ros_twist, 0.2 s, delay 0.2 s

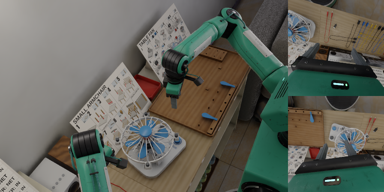R 476 -88 378, 0 0 -100, -19 98 0, 58. L 536 335 428, 0 0 -100, 0 100 0, 110. Base. Camera 140 598 1322, 37 -53 -76, -87 -47 -10

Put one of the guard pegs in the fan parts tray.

right_twist: {linear: {x: -0.034, y: 0.076, z: -0.176}, angular: {x: -0.02, y: 0.00, z: 0.59}}
right_gripper: {position: 0.032}
left_twist: {linear: {x: 0.000, y: 0.000, z: 0.000}, angular: {x: 0.00, y: 0.00, z: 0.00}}
left_gripper: {position: 0.110}
cmd_vel: {linear: {x: 0.000, y: 0.000}, angular: {z: 0.00}}
